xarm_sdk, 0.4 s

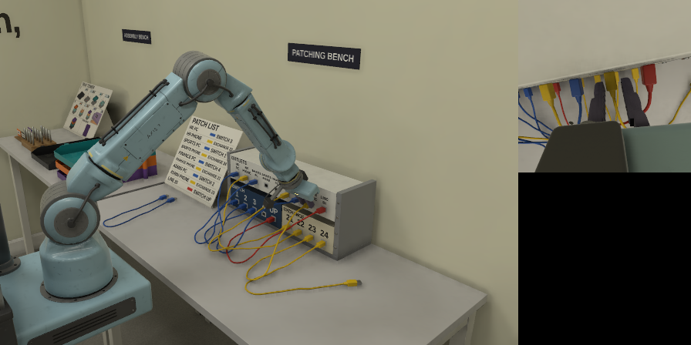R 689 -101 908, 56 -1 -83, -1 -100 0, 22. Base. Camera -250 -969 1446, 62 71 -33, 75 -66 0
arm.set_servo_cartesian([689.5, -101.4, 907.6, 180.0, -34.2, -0.5])
arm.set_gripper_position(260)
base.move(0.0, 0.0, 0.0)

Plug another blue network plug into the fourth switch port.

arm.set_servo_cartesian([669.5, -47.6, 933.5, 180.3, -33.4, 1.2])
